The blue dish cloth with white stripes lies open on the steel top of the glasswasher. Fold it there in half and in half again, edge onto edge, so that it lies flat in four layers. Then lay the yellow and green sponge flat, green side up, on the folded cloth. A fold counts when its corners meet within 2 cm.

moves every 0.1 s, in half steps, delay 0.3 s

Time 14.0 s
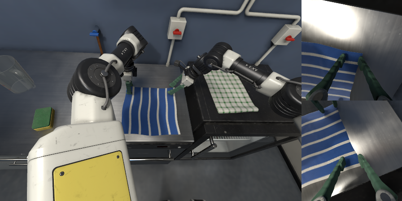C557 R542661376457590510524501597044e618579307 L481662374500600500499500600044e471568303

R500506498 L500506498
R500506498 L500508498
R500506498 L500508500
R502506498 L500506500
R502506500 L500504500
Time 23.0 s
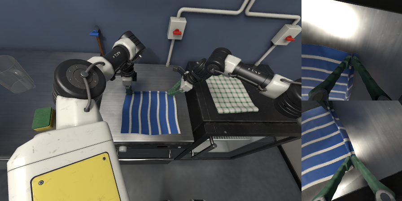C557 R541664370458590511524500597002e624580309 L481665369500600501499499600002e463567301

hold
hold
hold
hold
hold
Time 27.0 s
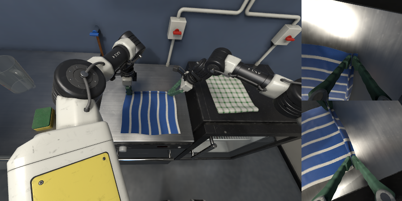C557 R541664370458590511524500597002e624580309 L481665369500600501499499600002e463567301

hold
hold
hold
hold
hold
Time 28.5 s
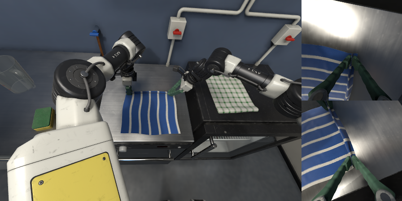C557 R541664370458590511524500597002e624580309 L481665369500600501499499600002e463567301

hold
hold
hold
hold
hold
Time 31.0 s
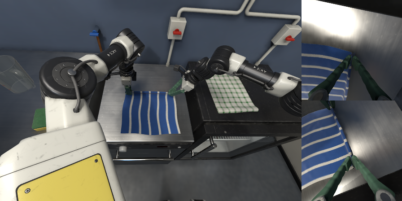C557 R541659367457590511521498598002e628578309 L481661367500600502499498600002e459564299

R500480482504494500500 L500480482502500498500
R502480482504494500500 L498480482504500500500e472480482
R500478484502492500500 L498478480504500500500e472478480
R498478482502492500500 L498478478504500500500
R498480478504492500500 L498480476
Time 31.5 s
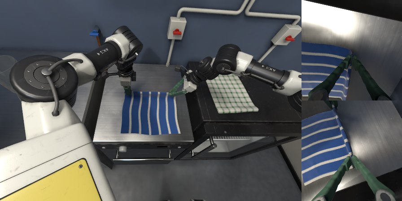C557 R541654363457589512517495598002e632575309 L481656362500600506498494600002e452561295

R498478478506492500500 L498478478504500498500
R498480476504492498500 L498478478504500500500
R498480474504492498500 L498480474504500500500
R498480474506492498500 L498482474504500500500
R498484474506492500500 L500484474506500500500
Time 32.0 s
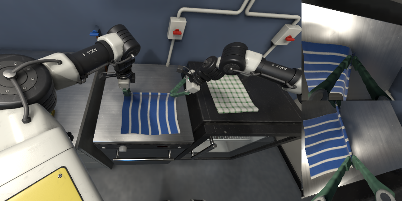C557 R541648357456589513509490599002e637571308 L480649356500599510498490599002e444556289

R498488472506490500500 L500486472506500500500
R498492470506490498500 L500490470506500500500
R498494470506490498500 L500494470506500500500
R498498470504490498500 L498500470506500498500
R500502472504490498500 L498504472504500498500e476498480
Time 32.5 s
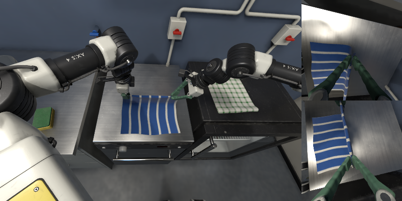C557 R540644349456589514501484599002e641567308 L480645349499599516499484599002e436554283

R500506472506490498500 L498506474504500500500
R500508472506492498500 L498508474506500500500
R500512474504492498500 L498510474506500500500
R500512476504492498500 L498510476504500500500
R500512480504494498500 L498512480502500500500
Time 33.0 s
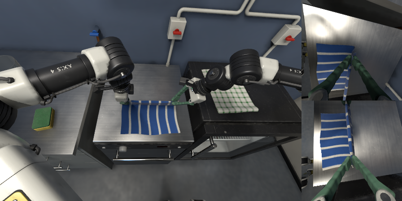C557 R540644341456588516492479597002e644566307 L480645341500598522498478598002e429553277

R498512484504494498500 L500514484502500500500
R498512486504494498500 L500514486504500500500
R498510486 L500512486
R498510486502496500500 L500510488502500500500
R500510490502496500500 L500508490
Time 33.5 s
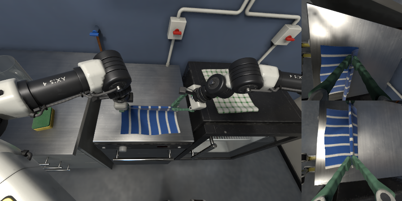C557 R540647335457589517485475596002e645567307 L480648335499597526499474597002e425556274

L500506494502500500500
hold
hold
hold
hold
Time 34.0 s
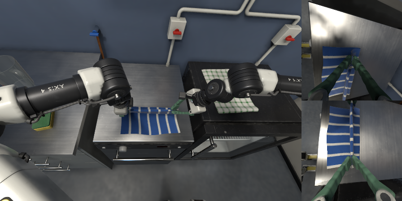C557 R540649333456588517483473595002e645568308 L480651332499596528498472596002e423558273

hold
hold
hold
hold
hold
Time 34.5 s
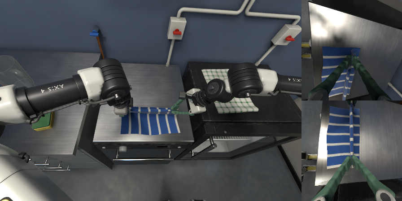C557 R540649333456588517483473595002e645568308 L480651332499596528498472596002e423558272

hold
hold
hold
hold
hold
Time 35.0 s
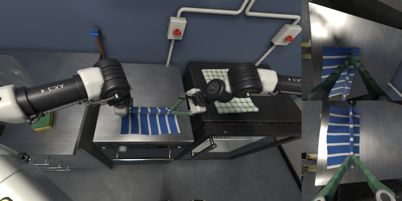C557 R540649333456588517483473595002e645568308 L480651332499596528498472596002e423558272

hold
hold
hold
hold
hold
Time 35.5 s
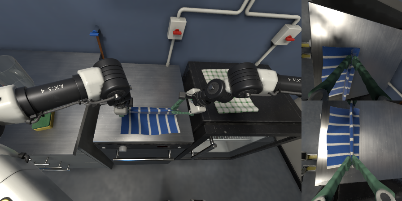C557 R540649333456588517483473595002e645568308 L480651332499596528498472596002e423558272

hold
hold
hold
hold
hold
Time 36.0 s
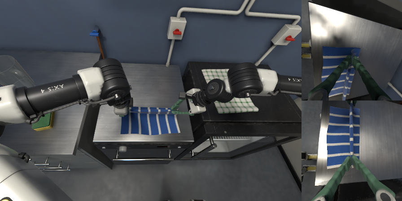C557 R540649333456588517483473595002e645568308 L480651332499596528498472596002e423558272

hold
hold
hold
hold
hold
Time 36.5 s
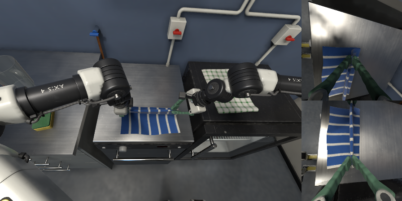C557 R540649333456588517483473595002e645568308 L480651332499596528498472596002e423558272

hold
hold
hold
hold
hold
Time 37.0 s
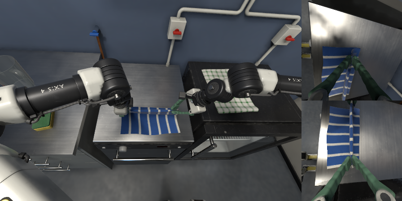C557 R540649333456588517483473595002e645568308 L480651332499596528498472596002e423558272

hold
hold
hold
hold
hold
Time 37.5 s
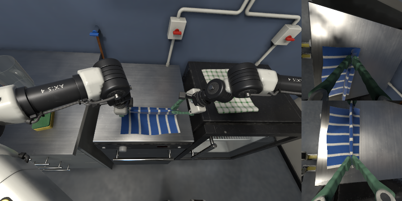C557 R540649333456588517483473595002e645568308 L480651332499596528498472596002e423558272

hold
hold
hold
hold
hold
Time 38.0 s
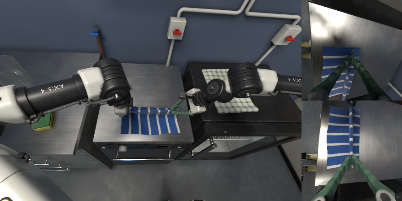C557 R540649333456588517483473595002e645568308 L480651332499596528498472596002e423558272

hold
hold
hold
hold
hold
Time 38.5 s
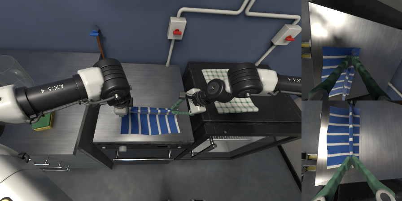C557 R540649333456588517483473595002e645568308 L480651332499596528498472596002e423558272

hold
hold
hold
hold
hold
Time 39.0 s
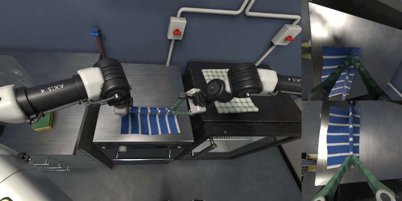C557 R540649333456588517483473595002e645568308 L480651332499596528498472596002e423558272

hold
hold
hold
hold
hold
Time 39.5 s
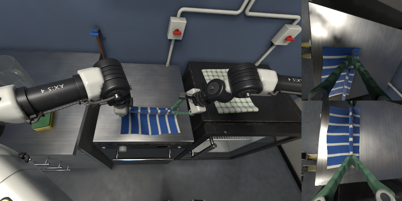C557 R540649333456588517483473595002e645568308 L480651332499596528498472596002e423558272

hold
hold
hold
hold
hold
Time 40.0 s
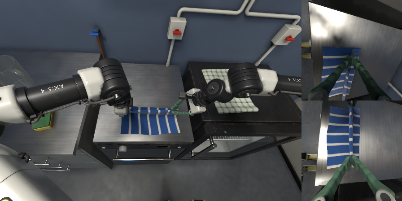C557 R540649333456588517483473595002e645568308 L480651332499596528498472596002e423558272

hold
hold
hold
hold
hold
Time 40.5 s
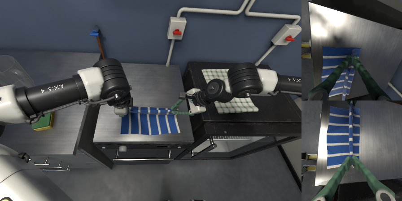C557 R540649333456588517483473595002e645568308 L480651332499596528498472596002e423558272

hold
hold
hold
hold
hold
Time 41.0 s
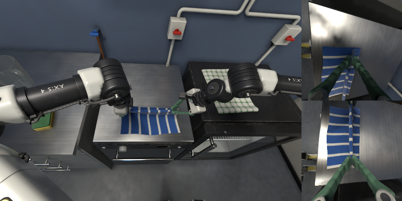C557 R540649333456588517483473595002e645568308 L480651332499596528498472596002e423558272

hold
hold
hold
hold
hold
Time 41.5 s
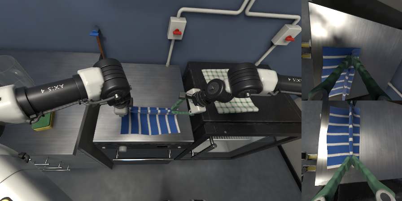C557 R540649333456588517483473595002e645568308 L480651332499596528498472596002e423558272

hold
hold
hold
hold
hold
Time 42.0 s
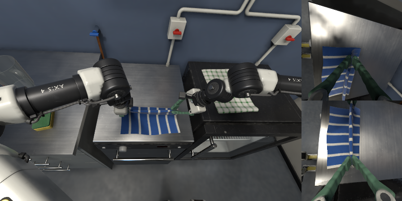C557 R540649333456588517483473595002e645568308 L480651332499596528498472596002e423558272

hold
hold
hold
hold
hold
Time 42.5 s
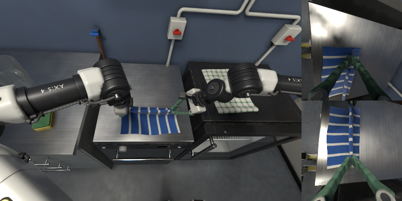C557 R540649333456588517483473595002e645568308 L480651332499596528498472596002e423558272

hold
hold
hold
hold
hold
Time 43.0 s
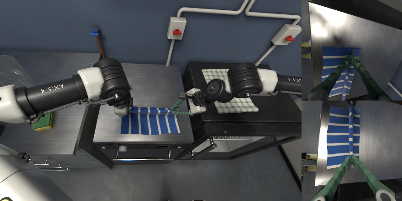C557 R540649333456588517483473595002e645568308 L480651332499596528498472596002e423558272

hold
hold
hold
hold
hold
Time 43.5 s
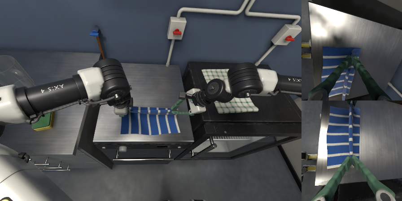C557 R540649333456588517483473595002e645568308 L480651332499596528498472596002e423558272

hold
hold
hold
hold
hold
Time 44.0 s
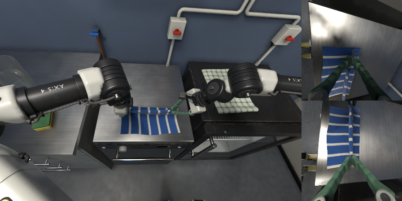C557 R540649333456588517483473595002e645568308 L480651332499596528498472596002e423558272

hold
hold
hold
hold
hold
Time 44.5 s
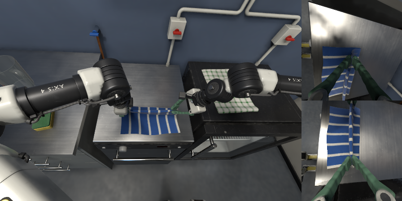C557 R540649333456588517483473595002e645568308 L480651332499596528498472596002e423558272

hold
hold
hold
hold
hold
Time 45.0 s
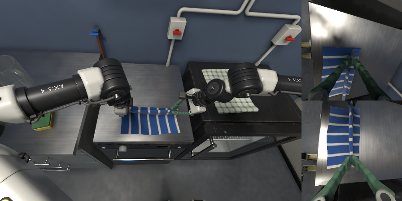C557 R540649333456588517483473595002e645568308 L480651332499596528498472596002e423558272

hold
hold
hold
hold
hold
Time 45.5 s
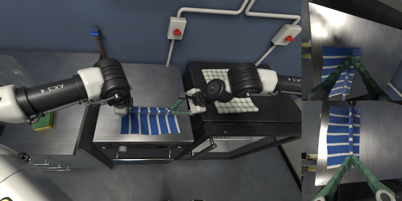C557 R540649333456588517483473595002e645568308 L480651332499596528498472596002e423558272

hold
hold
R500500500502500500500
hold
hold
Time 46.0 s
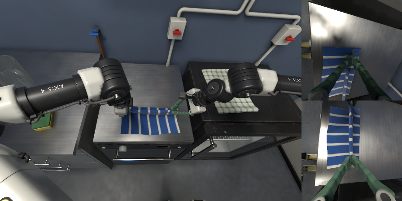C557 R540649333456588517483474595002e645568308 L480651332499596528498472596002e423558272

R500500500
hold
hold
hold
hold
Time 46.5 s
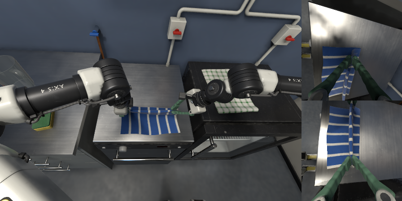C557 R540649333456588517483473595002e645568308 L480651332499596528498472596002e423558272

hold
hold
hold
hold
hold
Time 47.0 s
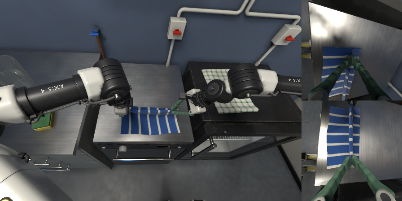C557 R540649333456588517483473595002e645568308 L480651332499596528498472596002e423558272

hold
hold
hold
hold
hold
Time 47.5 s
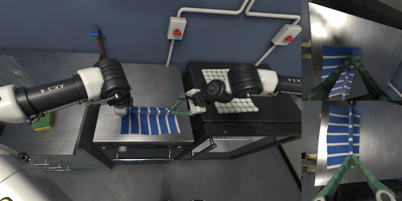C557 R540649333456588517483473595002e645568308 L480651332499596528498472596002e423558272

hold
hold
hold
hold
hold
